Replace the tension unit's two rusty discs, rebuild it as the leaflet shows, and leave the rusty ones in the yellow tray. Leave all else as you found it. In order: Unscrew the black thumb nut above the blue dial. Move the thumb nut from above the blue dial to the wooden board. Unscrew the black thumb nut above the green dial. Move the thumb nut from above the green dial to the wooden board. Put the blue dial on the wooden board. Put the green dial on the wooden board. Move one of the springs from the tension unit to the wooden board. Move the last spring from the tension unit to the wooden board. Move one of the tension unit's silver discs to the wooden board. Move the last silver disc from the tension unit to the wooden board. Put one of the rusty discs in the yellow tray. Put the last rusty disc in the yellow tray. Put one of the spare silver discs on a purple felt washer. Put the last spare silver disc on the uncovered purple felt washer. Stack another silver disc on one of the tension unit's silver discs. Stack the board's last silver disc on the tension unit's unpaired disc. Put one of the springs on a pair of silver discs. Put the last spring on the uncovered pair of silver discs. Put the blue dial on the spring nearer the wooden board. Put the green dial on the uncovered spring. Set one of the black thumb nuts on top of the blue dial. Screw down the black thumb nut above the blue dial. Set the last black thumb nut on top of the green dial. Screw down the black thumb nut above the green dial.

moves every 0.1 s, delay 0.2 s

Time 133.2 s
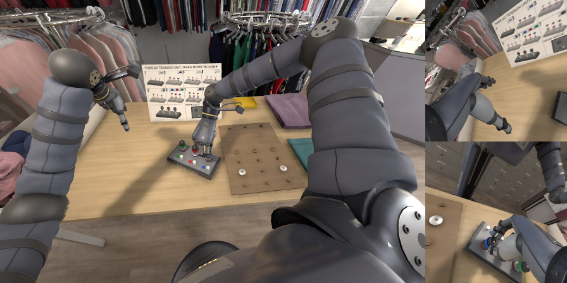C548 R497617335500600500467500406020t515529625i524565626m506564625r490541560l479541555e560526333 L425581344500600500547500412096t515512623i521394624m504394625r487393622l472396602e408585269

Rt499508498i500497499m500497499r500501499l500500499
Rt500513497i499495499m500495499r500501498l500500498
Rt500514496m500494498r500501497
Rl500501498
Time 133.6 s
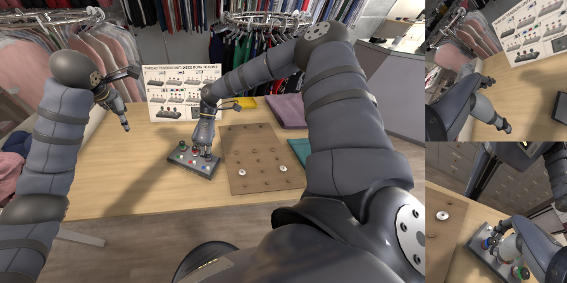C548 R497617336500600500476500403019t515530624i524564625m506564625r490541560l479541555e558526333 L425581344500600500547500412096t515512623i521394624m504394625r487393622l472396602e408585269

Rt500510497i500497499m500496498
Rt500504499i500499499m500499499r500500501l501500500
Rt500499500i500501500m500501500l500499501
Rt500498500i500502500m500502500
R500499499t500497500i500503500m500503500
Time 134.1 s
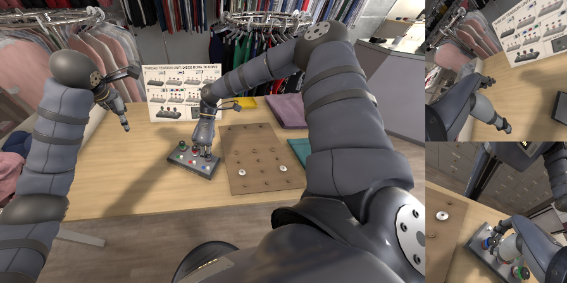C548 R497617335500600500475500403019t515530624i524564625m506564625r490542558l479541552e558526333 L425581343500600500547500412096t515512623i521394624m504394625r487393622l472396602e408585269

Rt500497500i500505500m500505500
Rt500494500m500506501r500499503l501499502
Rt500496500i500503501r500498503l501499504
Ri500502500m500502500r500498504
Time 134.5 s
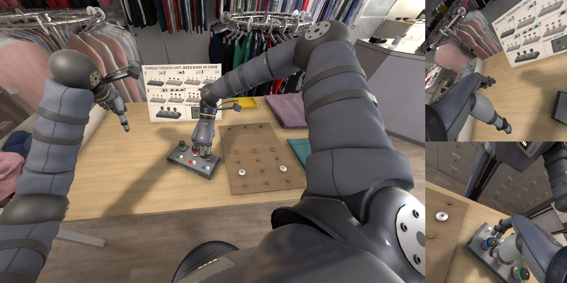C548 R497617335500600500475500403028t514526625i524568625m506568625r490542559l478540553e558526333 L425581344500600500547500412096t515512623i521394624m504394625r487393622l472396602e408585269

Ri500501500r500499503l500500504
Rt501500500l500500502
R500501500r500500502l500500502
R499503500500501500500
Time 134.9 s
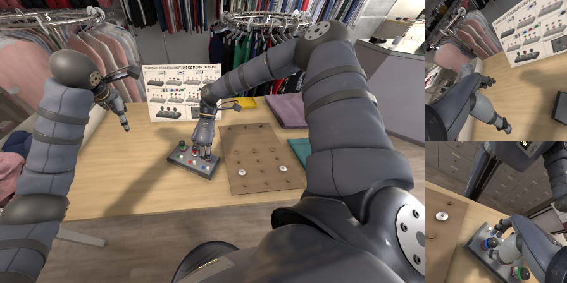C548 R497617335500600500475500403034t514522625i524571625m506571625r490540564l479539558e558526333 L425581344500600500547500412096t515512623i521394624m504394625r487393622l472396602e408585269

R499502500500507500500r500500502
R500500500500516500500
R501499500500528500500
R502500499500538500500
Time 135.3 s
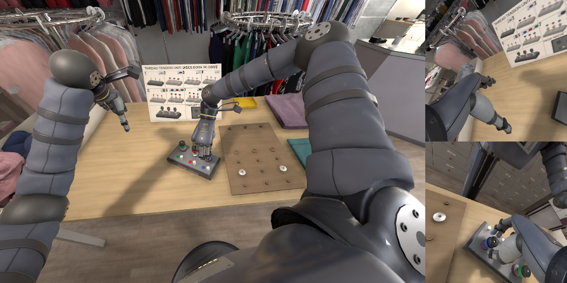C548 R497618335500600500468500405034t515522624i524571625m506571625r490540566l479539559e559527333 L425581344500600500547500412096t515512623i521394624m504394625r487393622l472396602e408585269

R501500499500545500500
R500500500500549500500
R500499500501550501500
R500499500501550501500
